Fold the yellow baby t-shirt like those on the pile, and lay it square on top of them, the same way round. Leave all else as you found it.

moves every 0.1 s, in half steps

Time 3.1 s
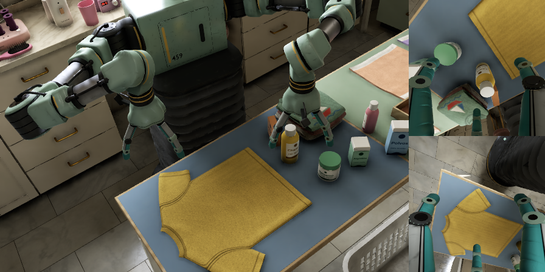C544 R446681434500600500590500544142t500418647i571541647m429541647e379643429 L540688439500600500410500457142t500582647i571459647m429459647e575632500

R501498502t500501500i499500500m501500500 L501498502
Rt500509500i492496500m508496500 L499496503
R501498504t500512500i490494500m510494500 L499494503
R501500504t500511500i491494500m509494500 L497488503
R502502506t500507499i491495499m509495499 L494484502
R502504506t500506500i491495500m509495500 L492478501
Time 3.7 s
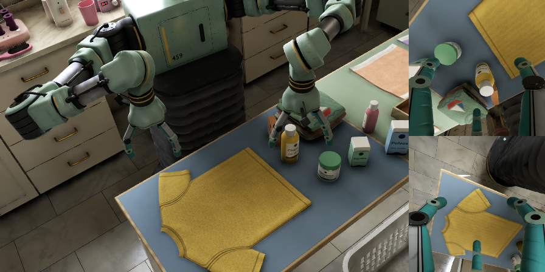C544 R446682434500600500590500544119t500432647i558534647m442534647e379643429 L540687439500600500410500457142t500582647i571459647m429459647e575631500

R504504505500498500500t500505500i491495500m509495500 L490476501t500499500i499501500m501501500
R504506505t500506500i490494500m510494500 L487472500t500491500i492505500m508505500
R504508507t500507500i490494500m510494500 L484470501t500488500i490506500m510506500
R504510507t500508500i490494500m510494500 L482472502500504500500t500489500i490505500m510505500
R504510507500498500500t500508500i490494500m510494500 L480476503500510500500t500492500i491505500m509505500
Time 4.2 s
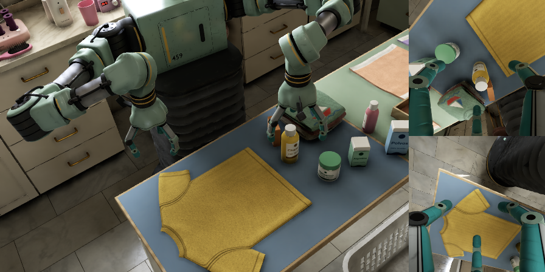C544 R446684435500600500590500544090t500442647i543525647m457525647e380645428 L537682439500600500410500457124t500570647i561465647m439465647e573628499

R506510506t500508500i490494500m510494500 L478482503500516500500t500494500i490505500m510505500
R507510508t500508500i490494500m510494500 L476488504500522500500t500495500i490506500m510506500
R507512508500498500500t500509500i489494500m511494500 L472494505500528500500t500495500i491506500m509506500
R505512509t500512500i489494500m511494500 L470498506500530500500t500493500i490506500m510506500
R504512507498498501500t500512500i495497500m505497500 L467500509500530500500t500492500i490506500m510506500
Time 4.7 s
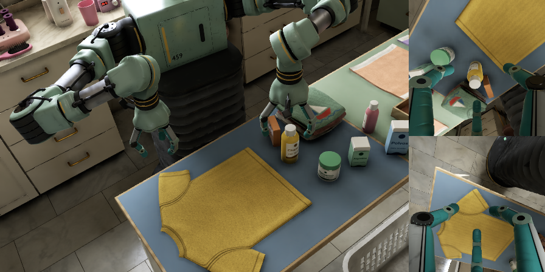C544 R448686436500600501589500546056t500457647i528516647m472516647e381646428 L532680439500600500404500471096t500561647i547473647m453473647e570626498

R504512507498498501500t500512500i495497500m505497500 L463502510500530500500t500492500i490506500m510506500
R504512507t500512500 L462502513500530500500t500492500i490506500m510506500
R504512507500498500500t500504499i493496498m507496498 L460502513498532501500t500491500i489506500m511506500
R504512507t500515494i479488490m521488490 L458502514498532501500t500492500i489506500m511506500
R504512507500498500500t500504499i496497498m504497498 L459502516500532500500t500489500i489506500m511506500
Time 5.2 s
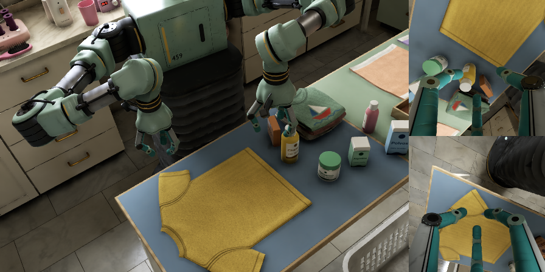C544 R448689437500600500588500547028t500473645i517510644m483510644e382648428 L524681441500600500400500492063t500547647i531482647m469482647e568625496

R504512507500498500500t500513496i488493494m512493494 L460504518500530500500t500488500i495503500m505503500
R504512507t500496503i511506505m489506505 L461504517500530500500t500487500i495503500m505503500
R504512507500498500500 L461504517501530502500t500487500
R504512507 L464506518501530502500t500495498i492504497m508504497
R504514507500496500500 L467506520501530502500t500485494i479512490m521512490
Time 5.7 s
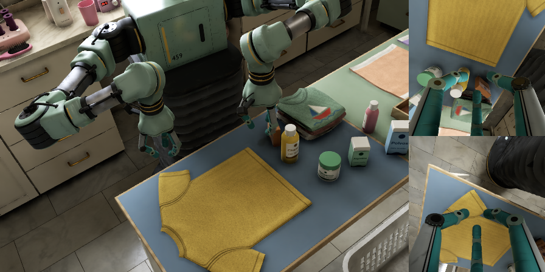C544 R449692437500600500588500548033t500474646i521512646m479512646e382650427 L516682443500600500401500514037t500529647i522487646m478487646e566625493

R504514505 L468506519500530500500t500495499i495503498m505503498
R504512505 L471506520500530500500t500488497i489506495m511506495
R504512505 L473508520500532500500t500504503i512493505m488493505
R504512505500498500500 L475512521500530500500
R504514507 L477516520500532500500t500507503
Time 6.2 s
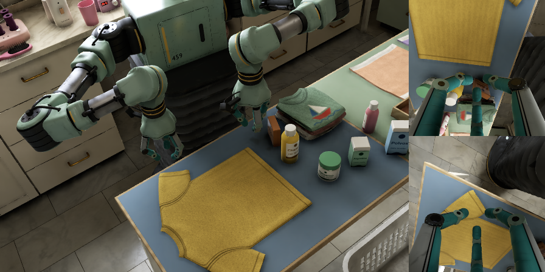C544 R450695438500600500587500549035t500474646i522513647m478513647e383652427 L510684447500600500406500534027t500523646i518490645m482490645e564625492

R504512507 L478520522500530500500
R504512507500498500500 L478524522500530500500
R504512505 L478526522500530500500
R504512505497498499500 L478528522500530500500
R504514505497498499500 L480530522500530500500
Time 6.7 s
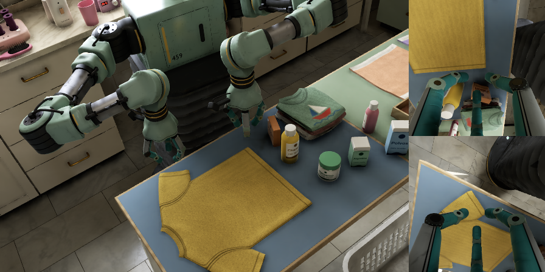C544 R450698439500600500586500550035t500474646i522513647m478513647e383654427 L505689451501600500415500553036t500526647i522487646m478487646e563627490

R504514505 L482532521501532502500e499526492
R502514506500498500500 L485532520501532502500e499528492
R502512506 L489532516500532500500e499528492
R502512506500498500500 L490530514498530501500e500524494
R501512504500498500500 L491530511498528501500
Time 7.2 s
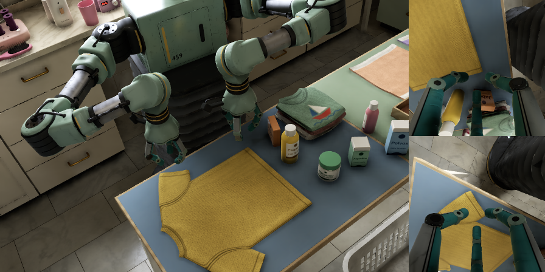C544 R451702439500600500586500551035t500474646i522513647m478513647e383656427 L502696454500600500429500570036t500526647i522487646m478487646e562632489

R501512504 L493528511500528500500
R503512503500498500500 L494528508500526500500
R503510503 L496528508500522500500
R503508503500498500500 L496526506500516500500
R501506504 L497522505500510500500
